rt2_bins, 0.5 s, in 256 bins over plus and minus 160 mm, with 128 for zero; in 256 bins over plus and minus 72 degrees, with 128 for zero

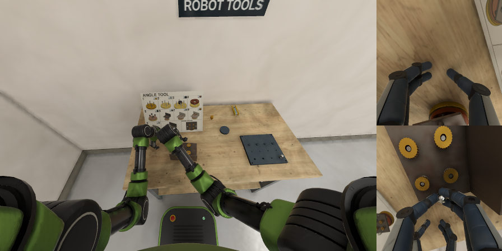R 495 88 76, -6 1 -100, -98 21 6, 2, tips 0 -10 145, 12 8 146, -12 11 147. L 544 203 32, 0 0 -100, 84 -53 0, 28, tips 0 23 146, 12 -22 147, -12 -22 146. Base. Head 0 52. Camera 109 2 786, 62 0 -79, 0 -100 0

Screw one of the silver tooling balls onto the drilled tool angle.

0 128 127 125 128 128 128 255 128 129 128 128 128 128 128 128 128 128 128 128 128 128 128 199 128 128 128 128 128 128 128 128 128 128 128 128 128 128
